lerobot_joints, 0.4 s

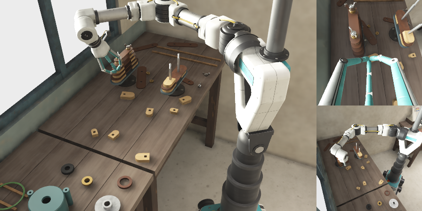R joints 90 66 -88 73 -106 113 76, 465 -553 166, -36 -29 -89, -34 93 -16, 2, tips 0 -6 199, 7 4 199, -7 4 199. Torso joints 360. Base. Camera 481 841 1051, -12 -77 -63, -98 17 -3
{"j1.pos": 90.3, "j2.pos": 65.7, "j3.pos": -88.5, "j4.pos": 72.9, "j5.pos": -106.1, "j6.pos": 112.9, "j7.pos": 76.4, "grip.pos": 1, "thumb_x.pos": 0.0, "thumb_y.pos": -6.4, "thumb_z.pos": 199.2, "index_x.pos": 7.0, "index_y.pos": 3.8, "index_z.pos": 198.9, "middle_x.pos": -6.9, "middle_y.pos": 3.6, "middle_z.pos": 199.4, "t1.pos": 360.3, "forward.pos": 0.0, "left.pos": 0.0, "turn_left.pos": 0.0}

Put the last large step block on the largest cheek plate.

{"j1.pos": 87.8, "j2.pos": 75.3, "j3.pos": -83.2, "j4.pos": 81.3, "j5.pos": -100.4, "j6.pos": 105.7, "j7.pos": 106.4, "grip.pos": 38, "thumb_x.pos": 0.0, "thumb_y.pos": -39.4, "thumb_z.pos": 199.4, "index_x.pos": 33.5, "index_y.pos": 19.1, "index_z.pos": 199.1, "middle_x.pos": -33.4, "middle_y.pos": 19.4, "middle_z.pos": 199.5, "t1.pos": 360.2, "forward.pos": -0.1, "left.pos": 0.0, "turn_left.pos": 0.0}
